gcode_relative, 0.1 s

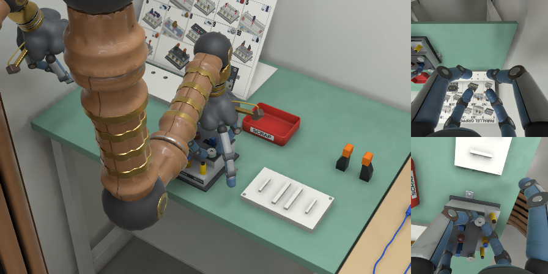R 495 -66 81, 0 0 -100, -90 43 0, 19, tips 0 -19 178, 115 0 177, -1 20 179, -116 0 177. L 380 304 221, 46 6 -88, -72 61 -33, 50, tips 0 35 179, 35 0 179, 0 -35 179, -34 0 179. Base. Camera -348 -800 1102, 56 50 -66, 67 -74 0

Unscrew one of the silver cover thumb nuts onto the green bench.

T1 G91 G1 X-0.1 Y-0.1 Z1.4 A0.0 B0.0 C0.0 S5.0
T1 M100 (index) 3.0 0.0 -1.0
T1 M100 (ring) -2.6 0.0 -0.9
T2 G91 G1 X0.0 Y0.0 Z0.0 A0.0 B0.0 C0.0 S49.1
